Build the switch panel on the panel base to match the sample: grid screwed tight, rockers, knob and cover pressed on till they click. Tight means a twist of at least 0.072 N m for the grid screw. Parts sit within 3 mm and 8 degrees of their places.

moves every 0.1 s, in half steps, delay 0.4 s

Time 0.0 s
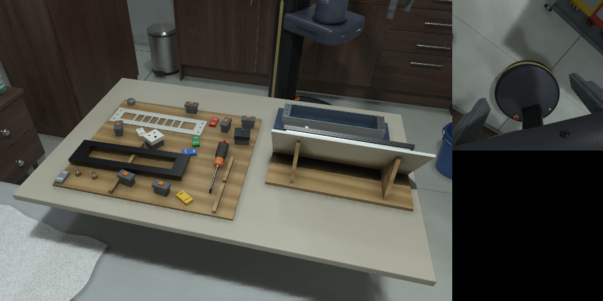C540 R658620587500600500424500436110e631529660

hold
B500498498
B501493494
R498500499 B503485488
B504477482
B505471476
B506464470
B506458465
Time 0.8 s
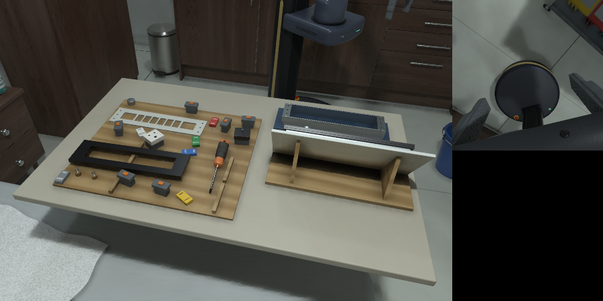C540 R655620585500600500423500436110e630529659

B507452460
B508446456
B508441452
B508438449
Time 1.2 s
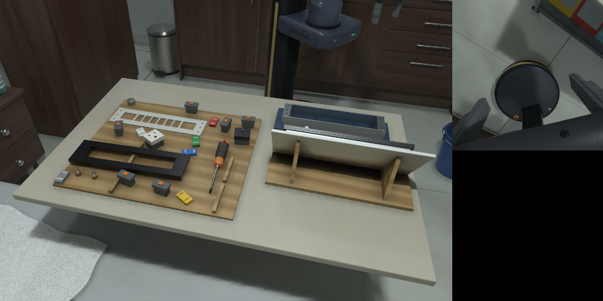C540 R638620572500600500418500443110e620529648

B509434446
B510431443
B509429441
B509428441
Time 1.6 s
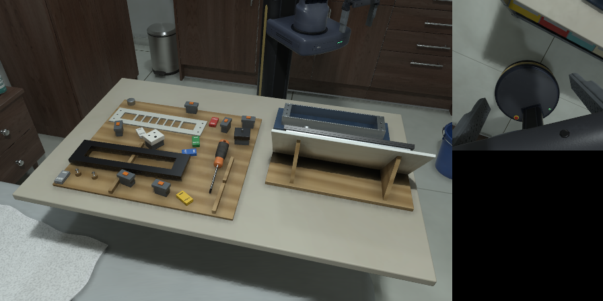C540 R605620552500600500411500454110e598529631

B509428441
B509428441
R499498502 B509429442
B509433444
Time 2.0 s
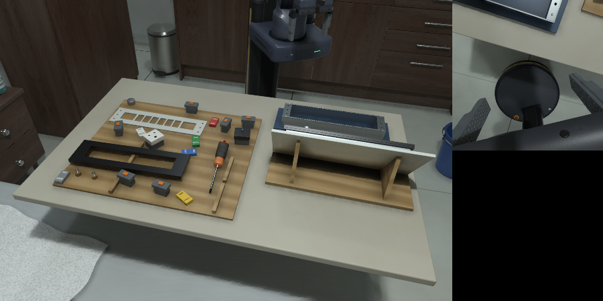C540 R554620532500600501404500472110e559529609

B509436447
B509438449
B508442452
B507448457
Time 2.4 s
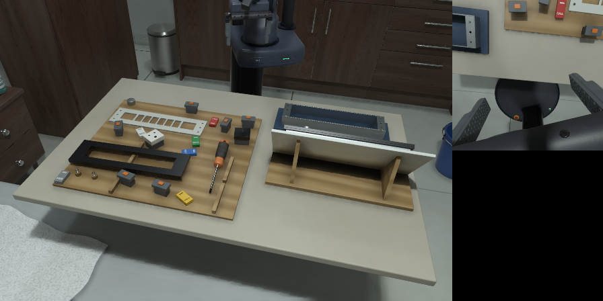C540 R511620523500600501401500487110e532529599

B507453461
B507459466
B506466472
B504473478
